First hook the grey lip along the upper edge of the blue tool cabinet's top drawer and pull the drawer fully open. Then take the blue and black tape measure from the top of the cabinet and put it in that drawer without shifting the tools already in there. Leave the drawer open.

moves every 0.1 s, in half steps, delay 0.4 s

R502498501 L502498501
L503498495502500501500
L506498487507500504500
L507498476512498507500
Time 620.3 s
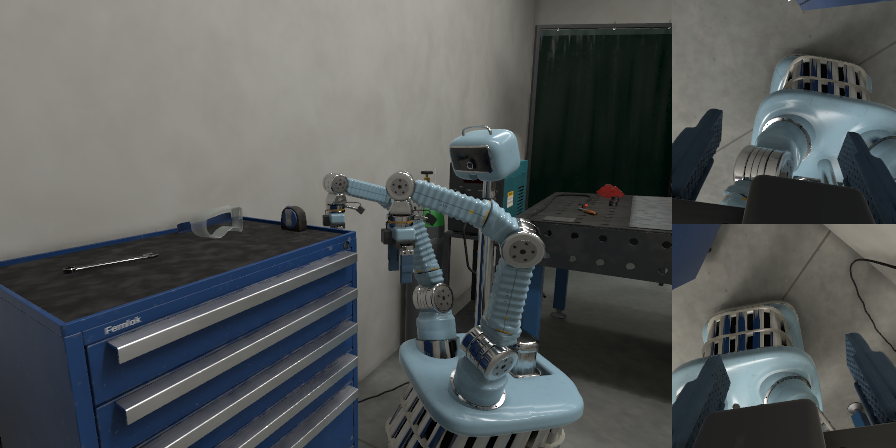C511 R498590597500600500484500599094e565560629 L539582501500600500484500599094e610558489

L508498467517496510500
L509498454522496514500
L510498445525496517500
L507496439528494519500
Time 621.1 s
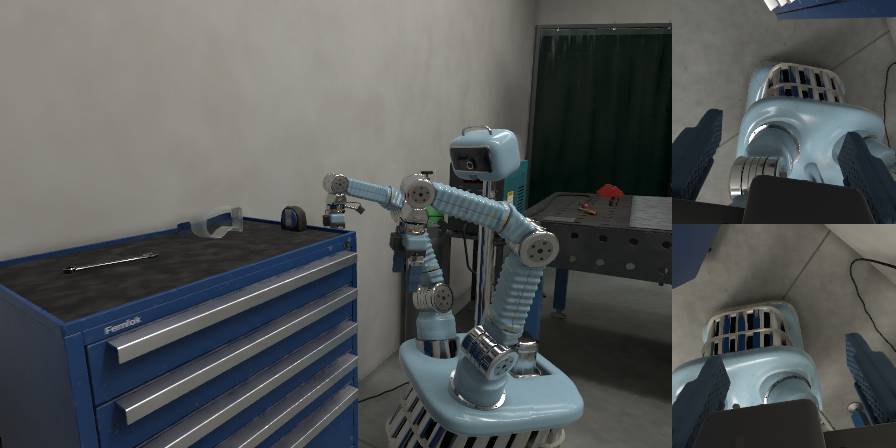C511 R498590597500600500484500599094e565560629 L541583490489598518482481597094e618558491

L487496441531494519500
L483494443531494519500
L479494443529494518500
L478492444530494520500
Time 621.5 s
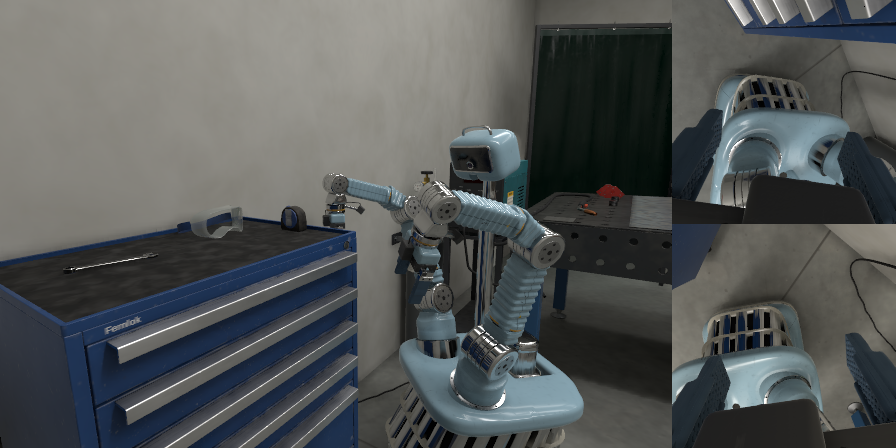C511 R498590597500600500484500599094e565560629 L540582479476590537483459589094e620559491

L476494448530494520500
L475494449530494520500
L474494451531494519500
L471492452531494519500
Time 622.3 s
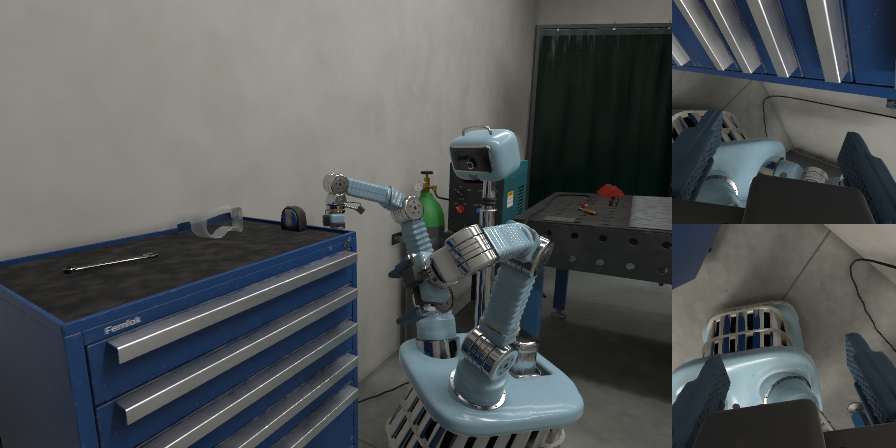C511 R498590597500600500484500599094e565560629 L532581459455562564491425566094e609561481

L461488460530494520500
L460490462530494520500
L461488464531494519500
L460486466532494520500
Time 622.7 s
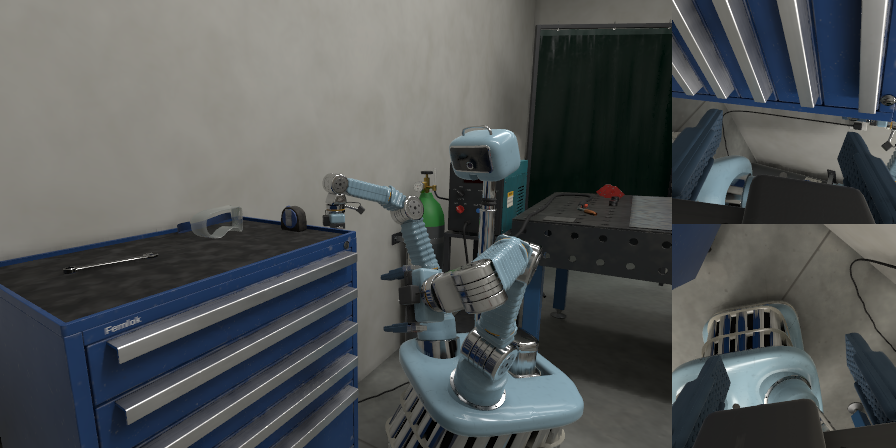C511 R498590597500600500484500599094e565560629 L524579449445539574500411546094e601563473

L460486469532494520500
L461486472532494520500
L461484476531494519500
L460484478531494519500
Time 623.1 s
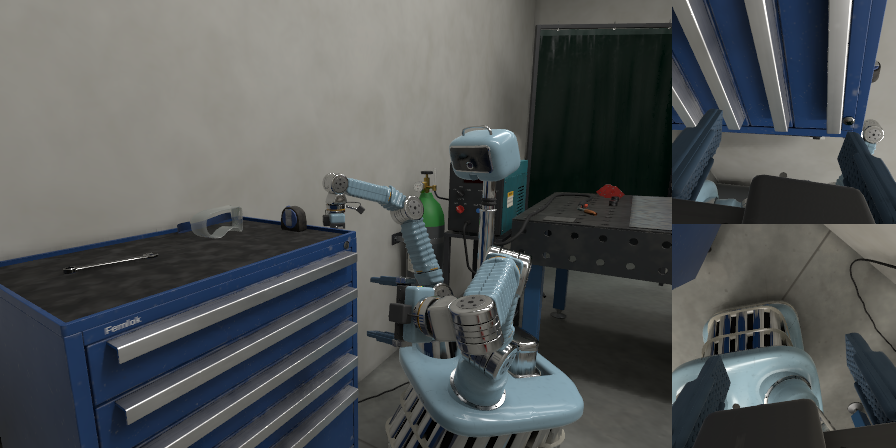C511 R498590597500600500484500599094e565560629 L517578442439519577509405530094e593568466

L460486478532494520500
L460486480532494520500
L458484484532494520500
L459484487530494520500
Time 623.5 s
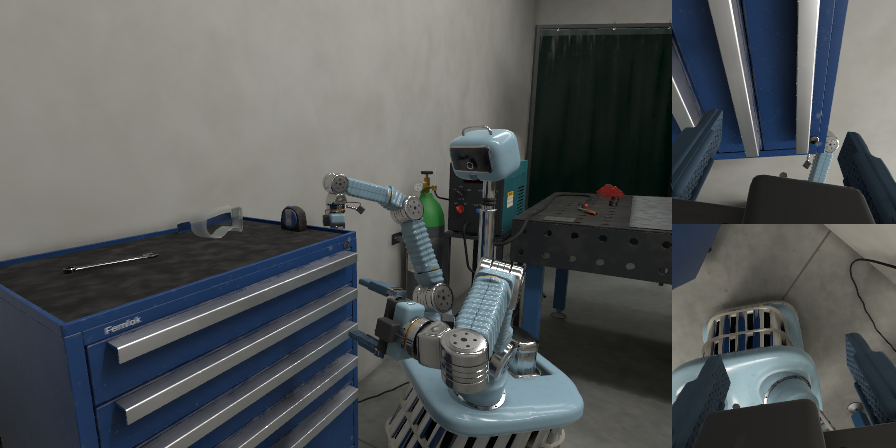C511 R498590597500600500484500599094e565560629 L509576435435492576521403508094e587573461

L461484490530494520500
L464484494531494519500
L466482498531494519500
L466482502531494519500
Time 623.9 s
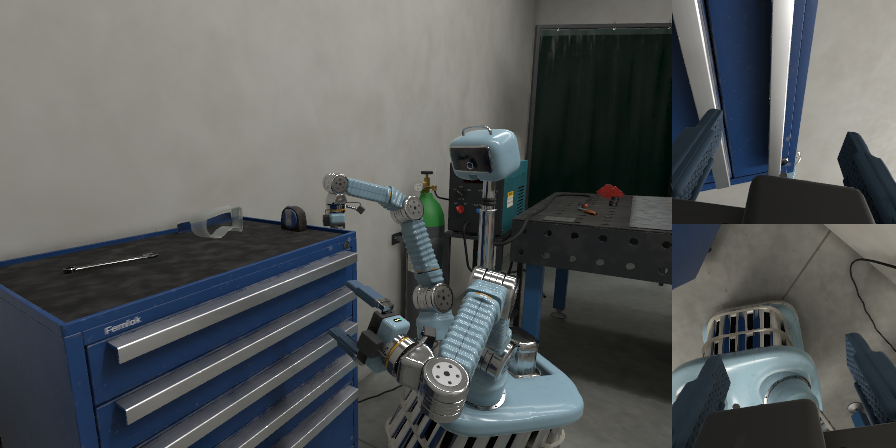C511 R498590597500600500484500599094e565560629 L500573431435468569534407489094e582577457

L466482505532494520500
L470482507529494518500
L474486508526496516500
L481488507519496511500
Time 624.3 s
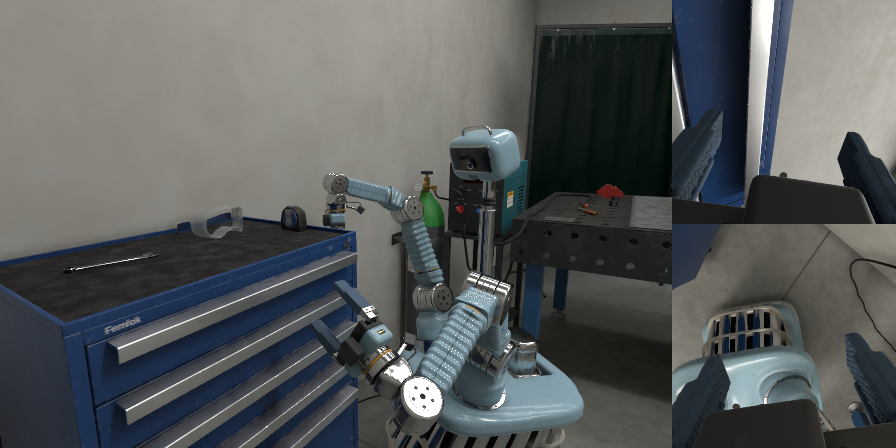C511 R498590597500600500484500599094e565560629 L493571430438447559546415472094e579580456

L486490508514498508500
L494490506509498505500
hold
hold
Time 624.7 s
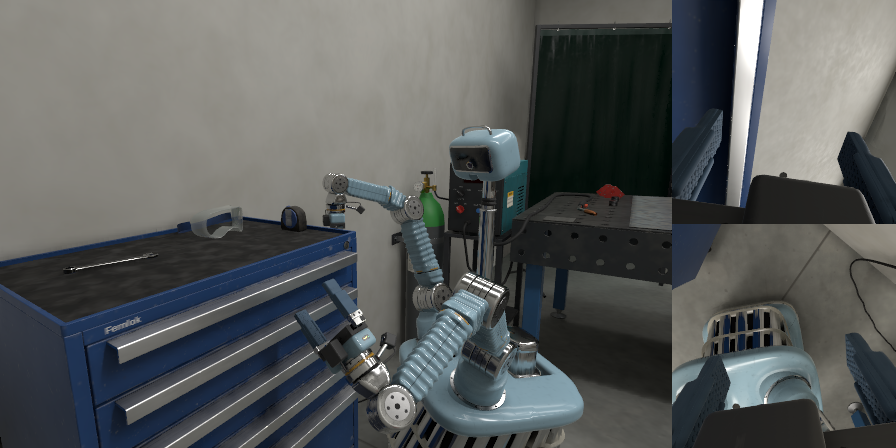C511 R498590597500600500484500599094e565560629 L488569431443432546555426460094e576581456

hold
hold
hold
L502494504
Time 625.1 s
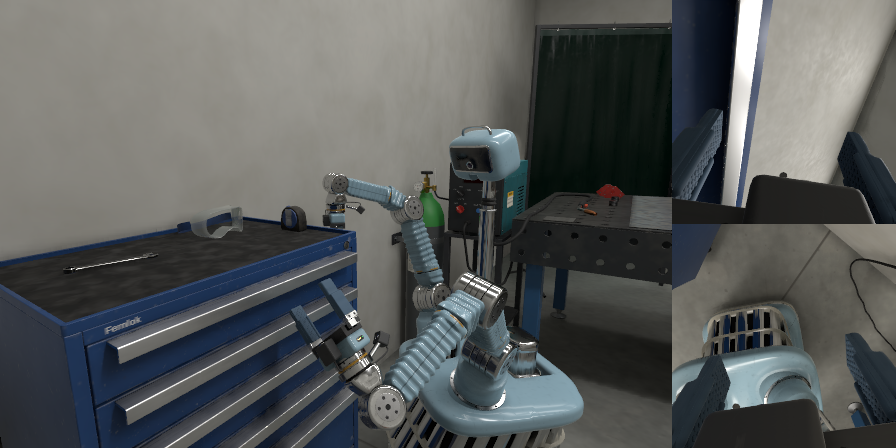C511 R498590597500600500484500599094e565560629 L486568431445427541558432456094e575581456

L502492504
L502492504
hold
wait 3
Le514508485
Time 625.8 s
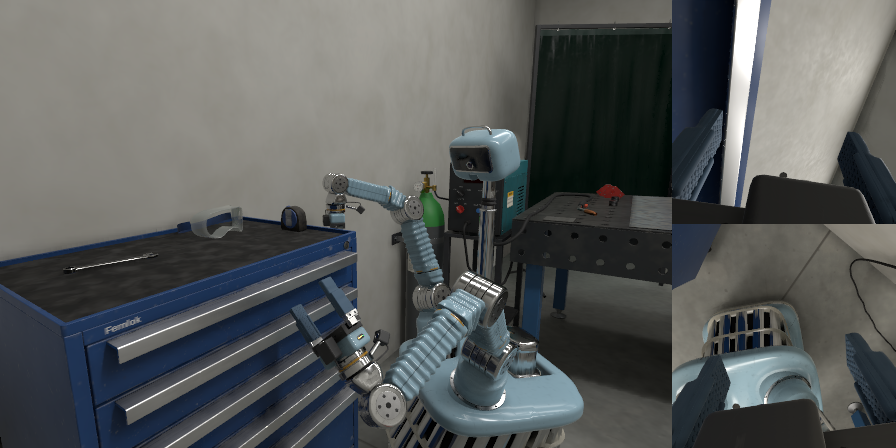C511 R498590597500600500484500599094e565560629 L486567432445427541558432456094e575580457

Le525512475
Le529516471
Le527518472
Le528520470
Le528522470
Le526524469
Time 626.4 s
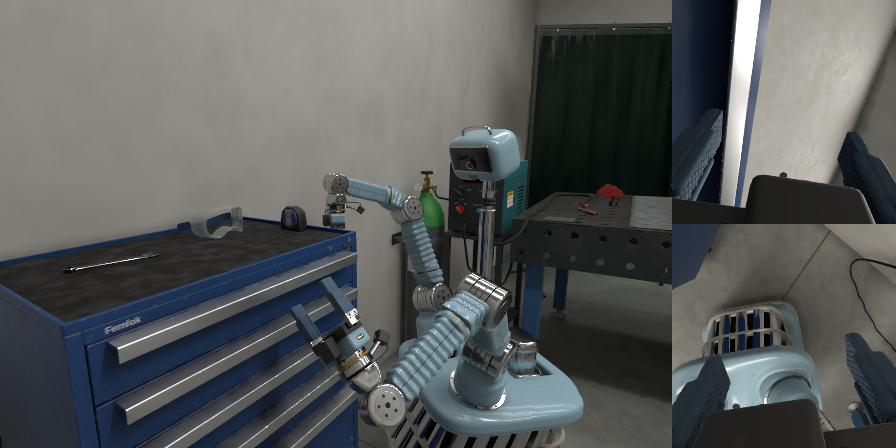C511 R498590597500600500484500599094e565560629 L486567432445427541558432456094e577581454

Le526528469
Le527532467
Le528536466
Le526540465
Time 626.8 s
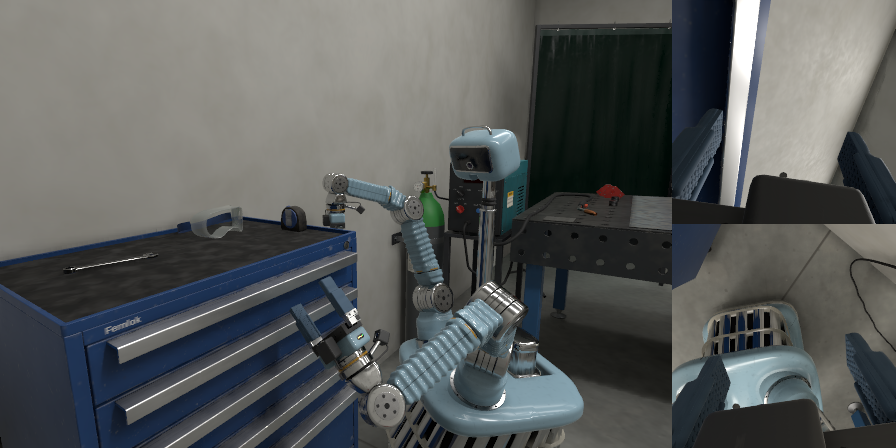C511 R498590597500600500484500599094e565560629 L486567432445427541558432456094e583585449

Le525544464
Le524550465
Le521552466
Le515542476
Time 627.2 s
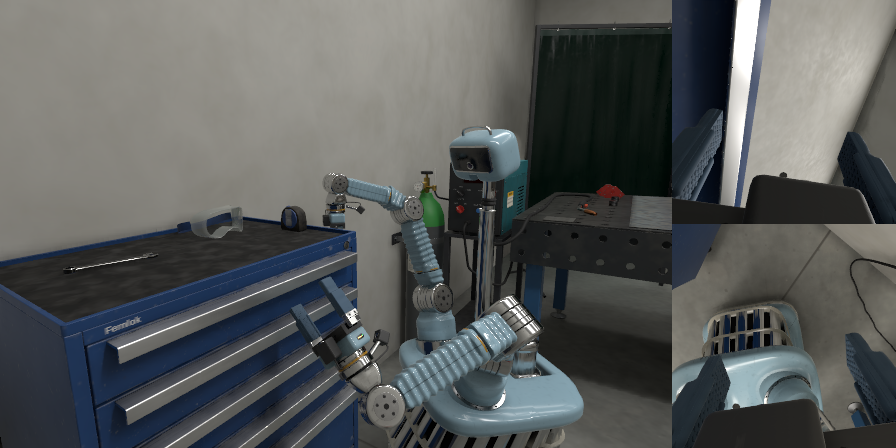C511 R498590597500600500484500599094e565560629 L486567432445427541558432456094e588590443

hold
hold
hold
hold
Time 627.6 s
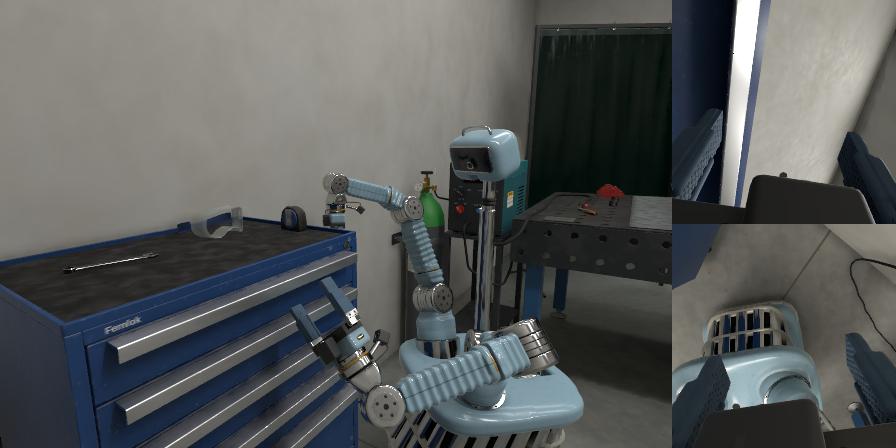C511 R498590597500600500484500599094e565560629 L486567432445427541558432456094e593599436

L499496506
L494496510
L491494511499498502500
L489494510
L491494511
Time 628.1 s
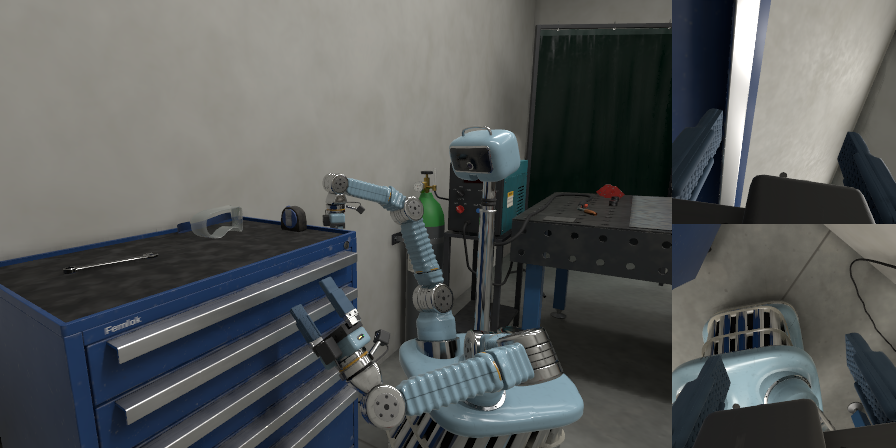C511 R498590597500600500484500599094e565560629 L486567432445427541558432456094e594602435

L491494511
L492492509
L490492508
L492492509
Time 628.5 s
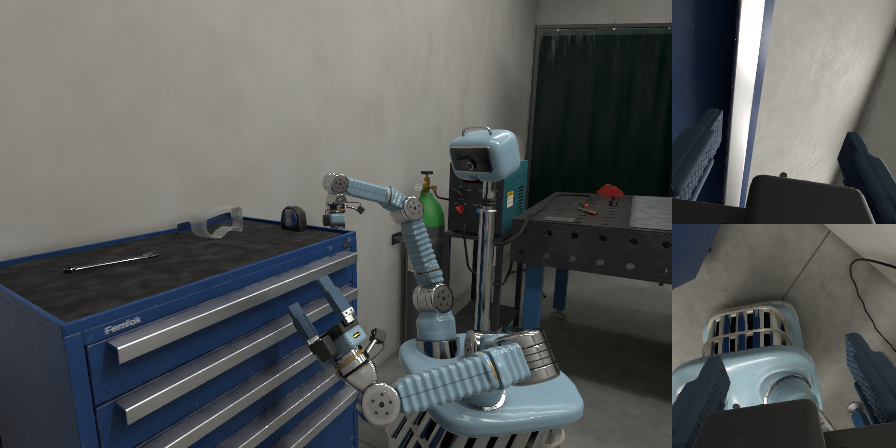C511 R498590597500600500484500599094e565560629 L484567433445427541559432456094e592602435

L491492511
L492490509
L490492508
L490492508
